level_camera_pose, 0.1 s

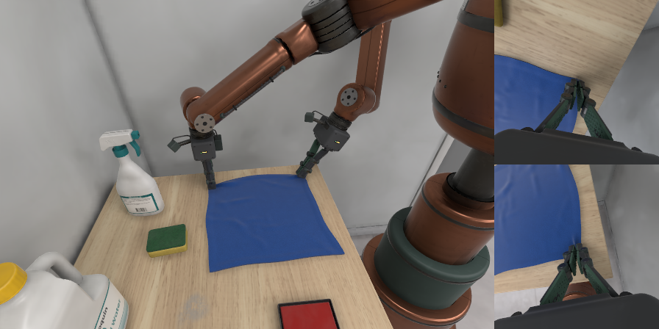R 151 533 620, -47 88 -6, -14 0 99, 3. L -144 536 588, 0 100 0, -14 0 99, 4. Camera 1459, -3 62 78, 100 5 0
R538633405453588494486500599003 L464634397500600500486500599004

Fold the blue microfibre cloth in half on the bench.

R538634405453588494486500599000 L464635397500600500486500599000
